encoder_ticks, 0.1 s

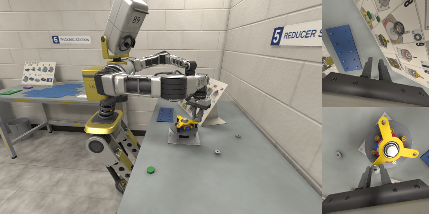R joints 94 31 -98 93 -86 84 -165, 466 -113 116, 0 0 -100, -73 68 0, 24. L joints 102 38 -103 98 -81 84 119, 461 161 148, 0 0 -100, 88 -48 0, 18. Torso joints 381. Base. Camera 275 -854 485, 0 93 -38, 100 0 1
3121,2397,935,3110,1065,3007,174,24,3214,2485,879,3159,1126,3005,3403,18,381,0,0,2048

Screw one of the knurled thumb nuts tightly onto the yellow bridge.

3121,2397,935,3110,1064,3007,162,10,3214,2485,879,3159,1126,3005,3403,18,381,0,0,2048
